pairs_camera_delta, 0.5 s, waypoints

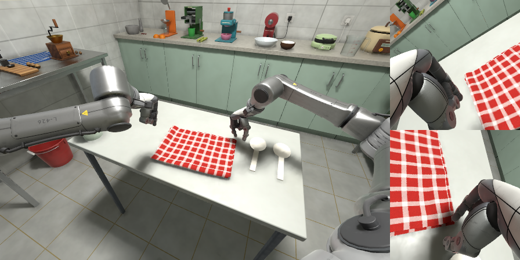R 192 25 719, 13 88 45, -53 -32 78, 18, tips 15 27 134, 17 75 136, 7 47 80, -11 43 71. L -150 -25 601, 2 72 70, -24 68 -69, 0, tips 22 -48 87, 19 -52 135, 7 -47 80, -10 -43 71. Head -21 39. Camera 533, 0 -77 -63

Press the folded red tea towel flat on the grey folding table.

R: position x=-49 y=-9 z=+41 rotation rx=-3.4 ry=+1.7 rz=-2.0 grip=+1 thumb thumb_x=+0 thumb_y=-1 thumb_z=+0 index index_x=+0 index_y=+0 index_z=+0 middle middle_x=+0 middle_y=+0 middle_z=+0 ring ring_x=+0 ring_y=+0 ring_z=-1 | L: position x=+0 y=+0 z=+1 rotation rx=+0.1 ry=+0.2 rz=+0.2 thumb thumb_x=+0 thumb_y=+0 thumb_z=+0 index index_x=+0 index_y=+0 index_z=+0 middle middle_x=+0 middle_y=+0 middle_z=+1 ring ring_x=+0 ring_y=+0 ring_z=+0
